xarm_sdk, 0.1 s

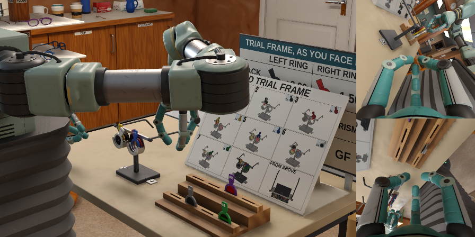R 408 -239 172, 1 9 -100, -100 3 -1, 28, tips 0 -22 147, 19 11 147, -19 11 147. L 372 122 104, 15 -98 -11, 3 -10 99, 11, tips 0 14 147, 12 -7 146, -12 -7 146. Base. Camera -440 -1166 633, 64 70 -31, 74 -68 0
right.set_servo_cartesian([407.9, -238.5, 171.6, -179.5, 5.4, -91.4])
right.set_gripper_position(169)
right.move_thumb(0.0, -21.9, 146.8)
right.move_index(19.3, 10.9, 146.5)
right.move_middle(-19.2, 11.1, 146.5)
left.set_servo_cartesian([371.7, 122.3, 104.0, 96.1, 0.6, 9.0])
left.set_gripper_position(68)
left.move_thumb(0.0, 14.2, 146.6)
left.move_index(11.6, -6.7, 146.2)
left.move_middle(-11.6, -6.7, 146.2)
base.move(0.0, 0.0, 0.0)

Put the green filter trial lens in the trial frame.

right.set_servo_cartesian([403.2, -288.5, 162.4, -179.8, 3.3, -91.4])
right.set_gripper_position(170)
right.move_thumb(0.0, -21.6, 146.7)
right.move_index(19.4, 11.0, 146.5)
right.move_middle(-19.3, 11.2, 146.5)
left.set_servo_cartesian([371.6, 122.1, 104.0, 96.1, 0.6, 9.0])
left.set_gripper_position(70)
left.move_thumb(0.0, 14.0, 146.0)
left.move_index(11.8, -7.0, 146.3)
left.move_middle(-11.8, -7.0, 146.4)
base.move(0.0, 0.1, 0.0)
